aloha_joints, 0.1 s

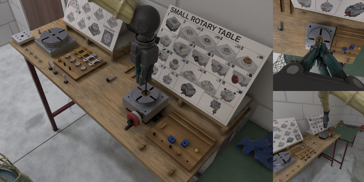R joints 122 -13 -58 99 -120 65 -59, 700 -537 1043, 0 0 -100, -19 -98 0, 4. Torso joints 655. Base. Camera 181 -946 1650, 53 45 -71, 65 -76 0
[2.130, -0.233, -1.014, 1.723, -2.098, 1.139, -1.022, 0.04, 0.655, 0.000, 0.000, 0.000]

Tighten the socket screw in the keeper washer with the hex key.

[2.109, -0.244, -1.036, 1.721, -2.078, 1.160, -0.873, 0.00, 0.655, 0.000, 0.000, 0.000]
